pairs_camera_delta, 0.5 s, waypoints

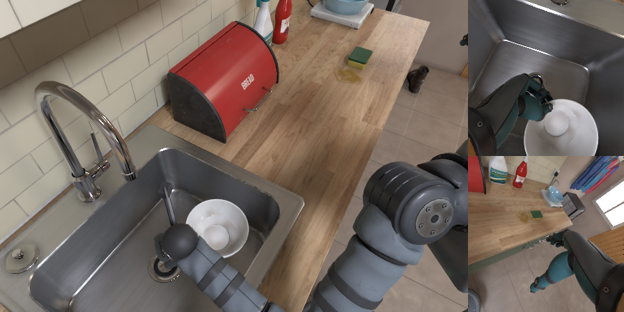R 550 -226 729, -3 66 75, -6 -75 66, 96, tips 15 -12 123, 21 106 124, 4 106 125, -13 107 122, -28 104 102. L -108 188 776, 40 8 91, 86 -38 -35, 0, tips 16 -38 123, 23 -52 125, 4 -53 124, -12 -48 121, -27 -50 109. Camera 1582, 2 -66 -76

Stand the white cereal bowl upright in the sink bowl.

R: position x=+0 y=+0 z=+0 rotation rx=+0.0 ry=-0.1 rz=+0.1 | L: position x=-40 y=+43 z=+9 rotation rx=-0.7 ry=-2.3 rz=-5.3 thumb thumb_x=+3 thumb_y=-28 thumb_z=-13 index index_x=-3 index_y=+14 index_z=-6 middle middle_x=+1 middle_y=+16 middle_z=-10 ring ring_x=+1 ring_y=+5 ring_z=-3 little little_x=+0 little_y=-1 little_z=+0
